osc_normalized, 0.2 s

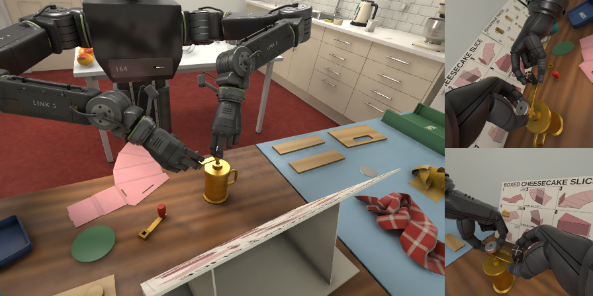R 523 71 957, -23 67 -71, 94 33 0, 23, tips 13 22 105, 20 57 105, 6 57 105, -8 34 56, -18 33 51. L 512 135 958, -3 2 -100, -88 47 3, 17, tips 10 -24 104, 20 -55 105, 5 -53 105, -8 -34 50, -18 -33 45. Base. Camera 957 -39 1316, -74 30 -59, 33 94 7

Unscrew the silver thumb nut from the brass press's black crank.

[0.000, 0.000, 0.000, 0.000, 0.000, 0.000, 0.44, 0.000, 0.000, 0.000, 0.000, 0.000, 0.000, 0.000, 0.000, 0.000, 0.000, 0.000, 0.000, 0.000, 0.000, 0.000, 0.003, -0.002, 0.001, 0.004, -0.005, 0.653, 0.95, 0.000, 0.000, 0.000, 0.000, 0.000, 0.000, 0.000, 0.000, 0.000, 0.000, 0.001, -0.006, -0.001, -0.004, -0.007, 0.000, 0.000, 0.000]
